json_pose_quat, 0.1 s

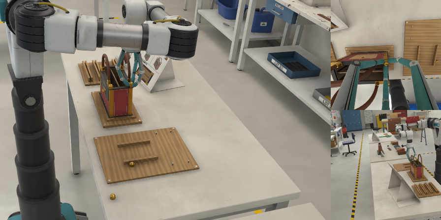R 398 30 160, 0 0 -100, -64 -77 0, 12, tips 0 -11 198, 12 6 199, -11 6 199. Base. Camera -138 -1256 909, 41 75 -53, 90 -43 8
{"arm": {"position": [0.398, 0.030, 0.160], "rotation": [0.002, -0.940, 0.341, -0.002], "gripper": 0.012, "thumb": [0.000, -0.011, 0.198], "index": [0.012, 0.006, 0.199], "middle": [-0.011, 0.006, 0.199]}, "base": [0.000, 0.000, 0.000]}

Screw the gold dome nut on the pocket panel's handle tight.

{"arm": {"position": [0.399, 0.030, 0.160], "rotation": [0.001, -0.810, 0.587, -0.001], "gripper": 0.000, "thumb": [0.000, -0.005, 0.196], "index": [-0.001, 0.000, 0.194], "middle": [0.002, -0.001, 0.194]}}
